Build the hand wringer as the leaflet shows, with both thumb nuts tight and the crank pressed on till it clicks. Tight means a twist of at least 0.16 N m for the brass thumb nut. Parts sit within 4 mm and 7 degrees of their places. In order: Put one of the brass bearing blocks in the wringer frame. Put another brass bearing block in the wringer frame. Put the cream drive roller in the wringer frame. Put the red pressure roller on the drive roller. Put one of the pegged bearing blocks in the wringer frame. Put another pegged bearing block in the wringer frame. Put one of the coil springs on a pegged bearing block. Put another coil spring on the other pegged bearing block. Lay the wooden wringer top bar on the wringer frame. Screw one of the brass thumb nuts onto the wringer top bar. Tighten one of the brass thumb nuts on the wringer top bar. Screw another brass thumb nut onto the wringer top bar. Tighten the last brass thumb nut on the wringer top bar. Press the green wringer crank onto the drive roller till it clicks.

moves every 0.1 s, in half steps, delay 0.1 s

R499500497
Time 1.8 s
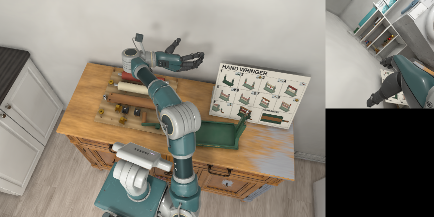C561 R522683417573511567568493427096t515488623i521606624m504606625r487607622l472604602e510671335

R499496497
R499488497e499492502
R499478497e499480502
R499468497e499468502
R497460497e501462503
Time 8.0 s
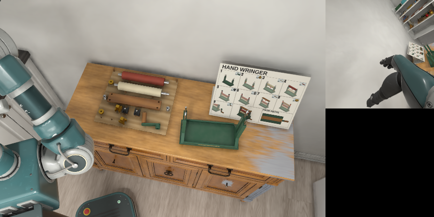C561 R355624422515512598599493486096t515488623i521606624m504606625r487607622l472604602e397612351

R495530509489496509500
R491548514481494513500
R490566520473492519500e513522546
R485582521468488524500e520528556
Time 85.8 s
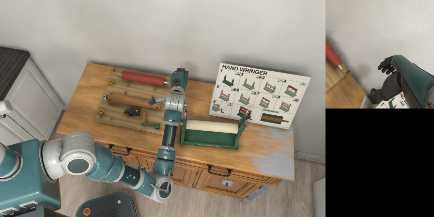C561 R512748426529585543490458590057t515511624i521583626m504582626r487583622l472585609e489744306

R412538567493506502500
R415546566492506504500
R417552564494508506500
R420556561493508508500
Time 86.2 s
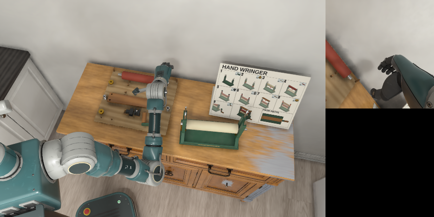C561 R495757439529588537495462593057t515511624i521583626m504582626r487583622l472585609e479751321

R423562560495508511500
R425564559496510513500e422524562
R428568557497510516500e419518559
R430570558496510520500
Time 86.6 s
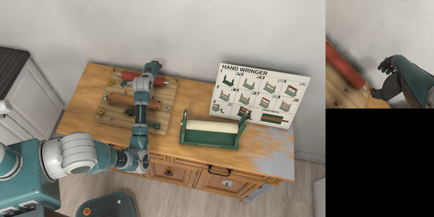C561 R480771452523592532505466594057t515511624i521583626m504582626r487583622l472585609e463756334

R437570556495512522500
R443570556497512524500
R454564548497510522500
R468556536499508518500
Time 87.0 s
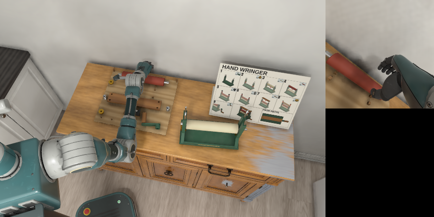C561 R468785463510596528517471594057t515511624i521583626m504582626r487583622l472585609e451756345

R481538519500506513500
R492518506
hold
hold
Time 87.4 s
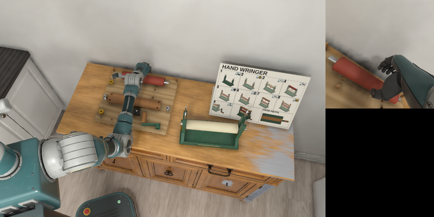C561 R465790466506596527521472594057t515511624i521583626m504582626r487583622l472585609e448755347

hold
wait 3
R501498496
hold
hold
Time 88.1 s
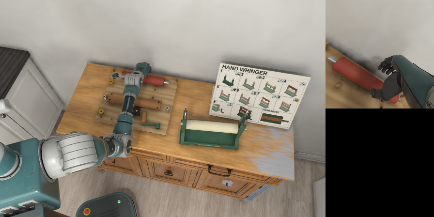C561 R465791466506596527521472594057t515511624i521583626m504582626r487583622l472585609e449755347

hold
R499514502
R500532506
R501548509
R503550511
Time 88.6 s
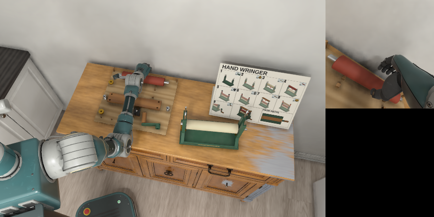C561 R466795467506596527521472594057t515511624i521583626m504582626r487583622l472585609e448754349

R501544509
R500532506
R499516502
hold
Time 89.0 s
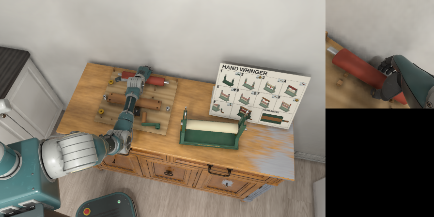C561 R466803470506596527521472594057t515511624i521583626m504582626r487583622l472585609e448753351

hold
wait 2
Rt500505500i500495500m500495500r500495500l500496500
hold
Rt500505500i500495500m500495500r500495500l500496500
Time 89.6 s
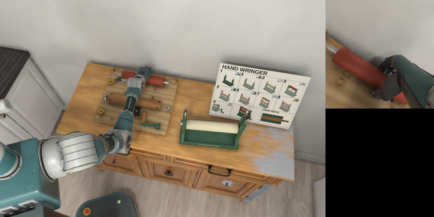C561 R466803470506596527521472594052t515513624i521580626m504580626r487580622l472582609e448753351

Rt500504500i500495500m500494500r500495500l500496500
Rt500504500i500494500m500494500r500495500l500496500
Rt500501500i500499499m500499499r500497500l500495500
Rt501515498i500493499m500497499l500495500
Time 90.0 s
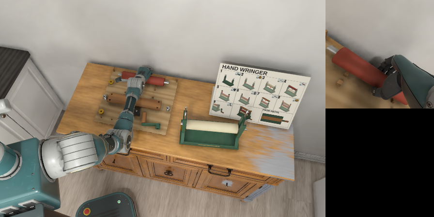C561 R466803470506596528521472594045t515516624i521576626m504576626r487576622l472577609e448753352

Rt502529493i500486497m500493497r500496499
Rt504538488i500480496m500489497r500495499
Ri499480495r501494499
R499498497t503537488i499478495m500487497l500498500
R499496497
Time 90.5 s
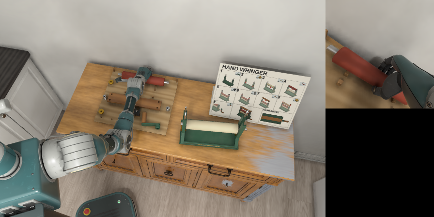C561 R466803470506596528520472594042t515519624i521575625m504576625r488576622l472573609e448753351

R499492497
R499482497t504537487l500498500
R499468496
R510448488
R527430473501500498500t502538487r500494499l500498500
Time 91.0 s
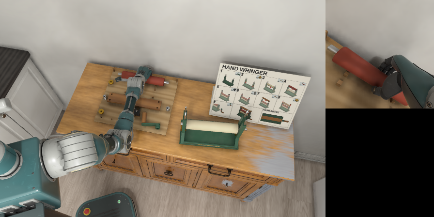C561 R466801470506596527520472594042t517519624i521575626m503575626r488575622l472571609e449754350

R550418455
R562416442500498500500
R570422436t500538487l501501500
R571428434502498501500
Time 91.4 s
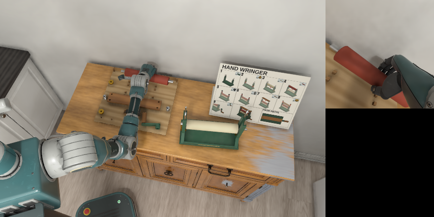C561 R476786461506596527520472594042t517519624i520575626m503575626r487574622l472570609e459755341

R571430432503498499500
R572432430504498499500l500499500
R574434431504498499500
R574436429506498500500
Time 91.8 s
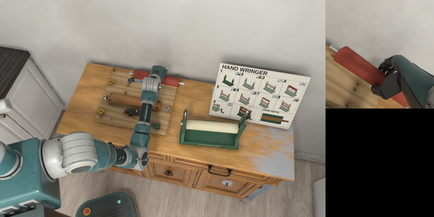C561 R491774447506595529519470594042t517518624i520575626m503575626r487574622l473570609e471754329

R575438427507496498500
R574440424509496499500t499538487m501488497
R574440424509498499500
R574442424509498499500e535480442
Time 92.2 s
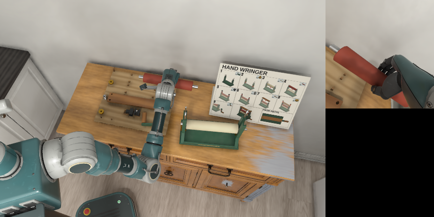C561 R506763433506594534516465592042t516518624i520575626m503575626r487574622l473570609e481750316

R574444424511498499500e530480442
R574448422511498499500
R575448420513498498500
R575450420513498498500
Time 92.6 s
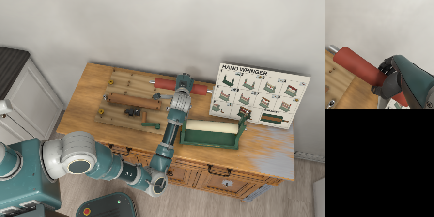C561 R521752419506591541515458590042t516518624i520575626m504575626r487574622l473570609e486746304

R573452418515498498500
R573454418515496498500
R573458418515496498500
R573460418518498497500
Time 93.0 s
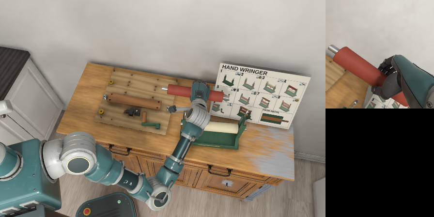C561 R537744403507586551512449585042t516518624i520575626m504575626r487574622l473570609e488742294

R573470418518498497500
R572482417518496497500t499538487
R559502432515496498500
R537524455513498500500
